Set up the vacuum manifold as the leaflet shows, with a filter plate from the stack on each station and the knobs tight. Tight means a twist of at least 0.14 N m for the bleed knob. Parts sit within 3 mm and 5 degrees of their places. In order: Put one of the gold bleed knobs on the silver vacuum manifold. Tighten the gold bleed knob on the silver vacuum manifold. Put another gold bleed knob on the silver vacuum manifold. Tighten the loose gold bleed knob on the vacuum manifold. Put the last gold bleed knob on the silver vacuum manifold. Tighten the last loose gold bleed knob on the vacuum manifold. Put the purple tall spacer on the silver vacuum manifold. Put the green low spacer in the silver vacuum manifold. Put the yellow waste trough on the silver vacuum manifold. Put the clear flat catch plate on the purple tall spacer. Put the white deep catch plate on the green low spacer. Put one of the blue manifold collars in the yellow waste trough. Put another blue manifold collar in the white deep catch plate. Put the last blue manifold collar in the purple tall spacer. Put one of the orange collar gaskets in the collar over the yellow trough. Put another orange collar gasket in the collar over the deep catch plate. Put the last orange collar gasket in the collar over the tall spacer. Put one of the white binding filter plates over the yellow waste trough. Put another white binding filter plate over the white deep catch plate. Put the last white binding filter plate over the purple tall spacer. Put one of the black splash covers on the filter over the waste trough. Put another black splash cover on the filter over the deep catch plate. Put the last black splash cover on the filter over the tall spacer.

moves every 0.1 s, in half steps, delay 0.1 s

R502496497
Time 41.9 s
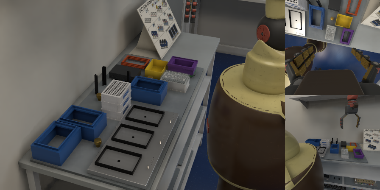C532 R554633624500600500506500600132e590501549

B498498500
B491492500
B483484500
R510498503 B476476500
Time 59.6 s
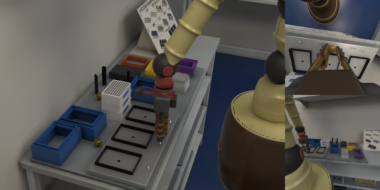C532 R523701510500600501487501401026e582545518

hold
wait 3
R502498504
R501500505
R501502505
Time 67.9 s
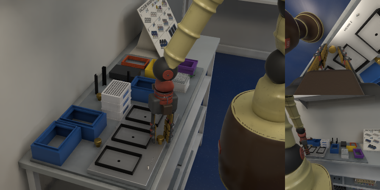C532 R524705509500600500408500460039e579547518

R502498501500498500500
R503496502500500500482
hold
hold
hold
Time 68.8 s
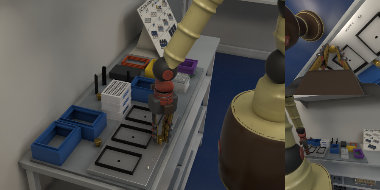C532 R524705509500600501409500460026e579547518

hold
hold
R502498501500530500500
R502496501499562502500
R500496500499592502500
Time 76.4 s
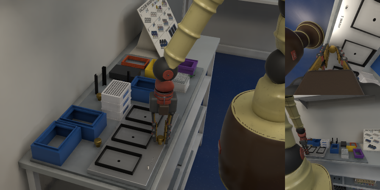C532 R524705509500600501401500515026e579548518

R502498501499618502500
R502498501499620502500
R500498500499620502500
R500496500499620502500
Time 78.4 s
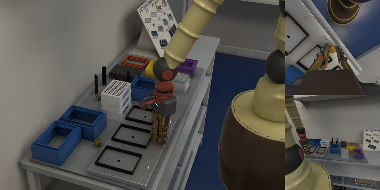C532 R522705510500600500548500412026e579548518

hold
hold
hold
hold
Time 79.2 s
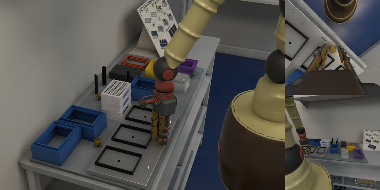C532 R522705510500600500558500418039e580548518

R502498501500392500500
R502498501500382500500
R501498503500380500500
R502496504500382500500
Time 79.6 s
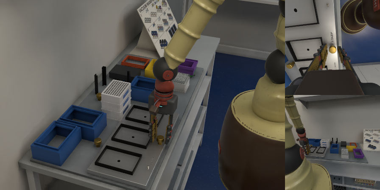C532 R521705509500600500599500483039e579548518

R502496504500382500500
R503496502500382500500
R502496501500380500500
R502496501500380500500
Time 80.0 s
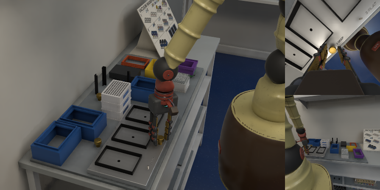C532 R522705509500600500579500562039e580548518

R501496503500380500500
R502496504501382498500
R503498502500382500500
R502498501500380500500
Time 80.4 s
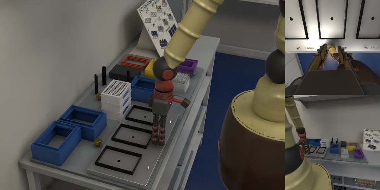C532 R522705508500600500507500600039e580548518

R502498501500380500500
R502496501500380500500
R502496501500382500500
R502496501500382500500
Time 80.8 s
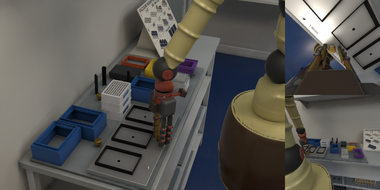C532 R523705508500600500430500572039e580548518

R502496501500380500500
R503498502500380500500
R503498502500384500500
R503498502500398500500
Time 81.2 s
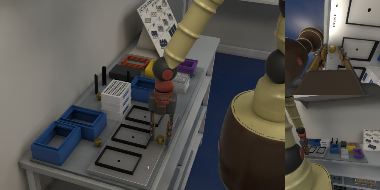C532 R524705509500600500400500497039e579548518

R502496501500418500500
R502496501500452500500
hold
hold
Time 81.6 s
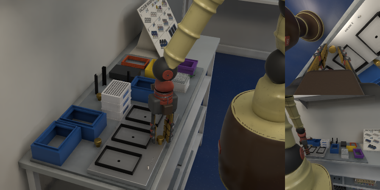C532 R524705509500600501409501459039e579548518

R502498501499500502482
hold
hold
hold
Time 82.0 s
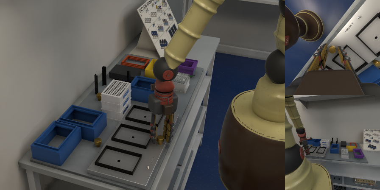C532 R524705509500600500409500459038e580548518

hold
hold
hold
hold
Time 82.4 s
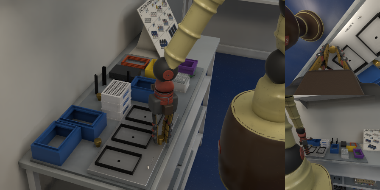C532 R524705509500600500409500459026e580548518

hold
hold
R501496503500530500500
R501496503500562500500
R502496501500592500500
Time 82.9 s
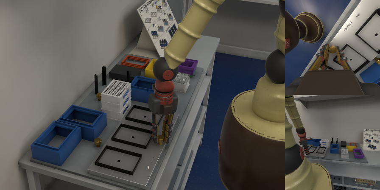C532 R524705509500600500402500478026e580548518

R502496501500608500500
R502496501500618500500
R502496501500620500500
R502496501499620502500
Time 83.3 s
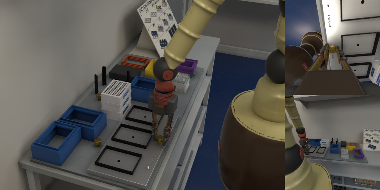C532 R524705508500600501416500554026e579548518

R502496501499618502500
R501496503499618502500
R501496503500620500500
R501496503499620502500
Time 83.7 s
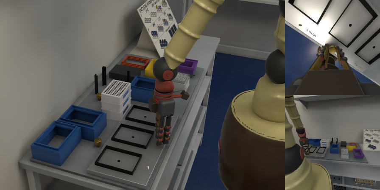C532 R523705508500600500484500599026e579548518

R501496503499620502500
R501496503499620502500
R501494503500620500500
R501494503500618500500
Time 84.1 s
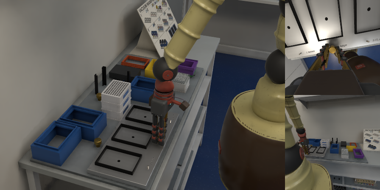C532 R522705508500600500562500578026e579548518

R501494503501618503500
R501494503501620503500
R501494503502620501500
R501494503500620500500
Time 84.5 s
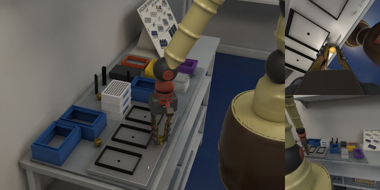C532 R522705509500600500600500507026e579548518

R501494503499620502500
R501494503499622502500
R501494503502620501500
R501494503500604500500
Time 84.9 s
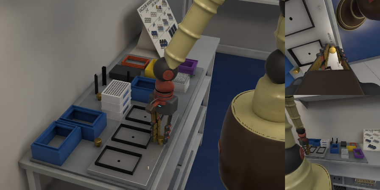C532 R522705510500600500572500431027e580548518

R501494503500584500514
R501494503499550502512
hold
hold
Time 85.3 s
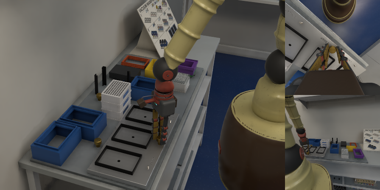C532 R523706510500600500541500409027e580548518

R502494501500502500500
hold
hold
hold
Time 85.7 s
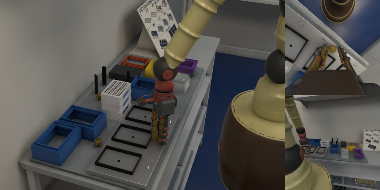C532 R522705510500600500540500408039e580548518

hold
R501486503
R498470503500498500500
R491446504500490500500
R484434504500482500507
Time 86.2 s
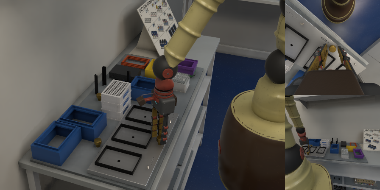C532 R522702510500600500541500409039e583545519

R475442503500470500500
R467462501500460500500
R455484501500448500500
R442500500500438500500
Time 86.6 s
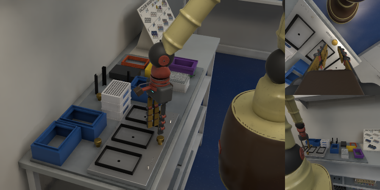C532 R516692510500600500561500421039e584544520

R433510502500428500500
R429514502500420500500
R426514500500416500500
R426514500500416500500
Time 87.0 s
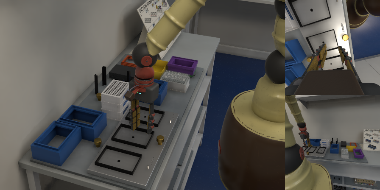C532 R501695510500600500592500461046e572549519

R426512500499416502500
R426512503499416502500
R428512504499416502500
R429512506501416503500
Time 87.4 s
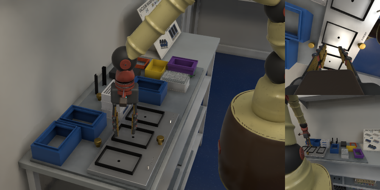C532 R485698509501600500598499520046e561557518

R434510505499422502500
R440510504499428502500
R448508501499440502500
R456508499501450503500
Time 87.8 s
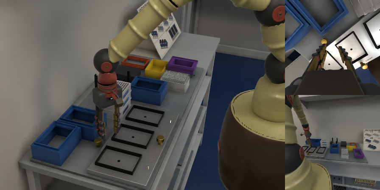C532 R472701509501600500574499567046e552563518

R468508499501462503500
R478508498499472502500
R488508500499484502500
R495506501
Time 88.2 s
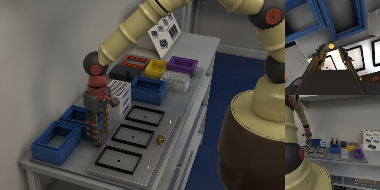C532 R465703508501600500555500583046e548567518

R501504503
hold
R503496502500500500500
hold
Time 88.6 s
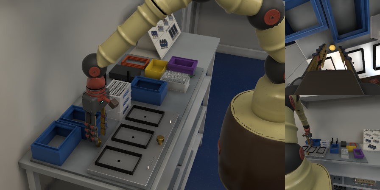C532 R465704509500600500554500584046e548568518

R502496501
hold
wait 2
R501510503
R499522502
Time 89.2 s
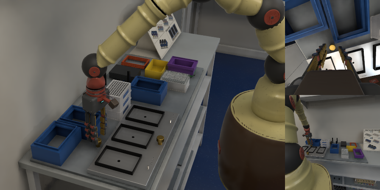C532 R465705508500600500554500584046e547568518

R499528502
R500520500
R502512501
R503506502
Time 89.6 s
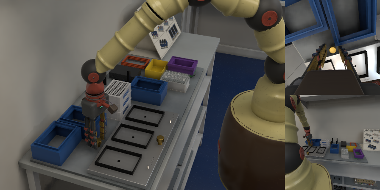C532 R464710508500600500554500584046e545571517

hold
hold
R502496504500500500475
hold
hold
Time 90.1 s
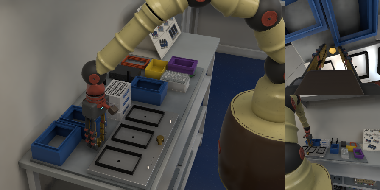C532 R464711509500600500554500584046e545571518

hold
hold
hold
hold
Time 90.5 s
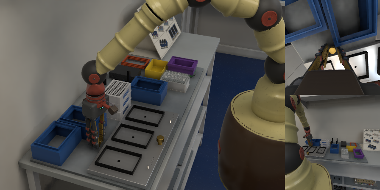C532 R464711509500600500554500584027e545571518

hold
hold
R502488501
R503476499
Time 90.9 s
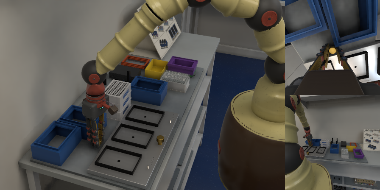C532 R464711509500600500554500584026e545571518

R500456500
R502442501
R502444501
R504458500
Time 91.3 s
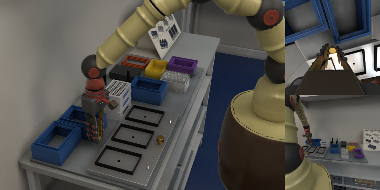C532 R464702508500600500554500584026e549566518

R502472501
R502482501
R502488504
hold
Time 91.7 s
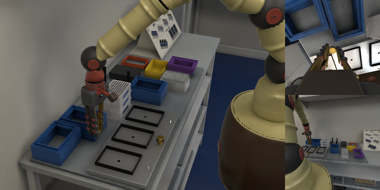C532 R464698508500600500554500584026e550565518

hold
hold
R505496499500494500500
R507494497500488500500
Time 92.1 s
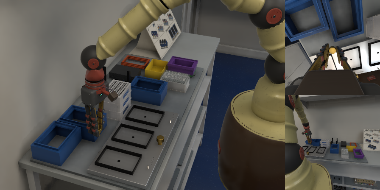C532 R465697508500600500553500585026e550564518

R512494496500478500500
R516494493499468502500
R523496488499456502500
R528496484500444500500
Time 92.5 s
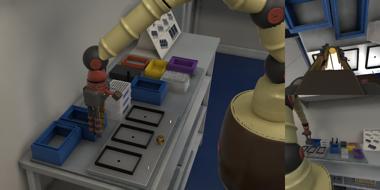C532 R467697506500600500534500594026e552563517

R535498481501430498500
R536496479500422500500
R537498478500416500500
R538498476500414500500
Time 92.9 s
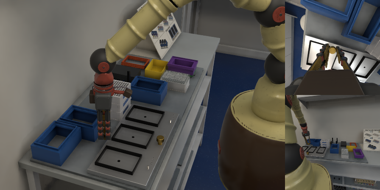C532 R475697502499600500482499598026e556560515

R539498474501414498500
R539496474498414499500
R539494474498414499500
R539496477500414500500
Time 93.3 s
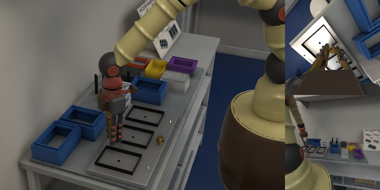C532 R483697496500600500429500570026e560557513

R539496477500412500500
R541498478500412500500
R539498477500414500500
R539500477500414500500
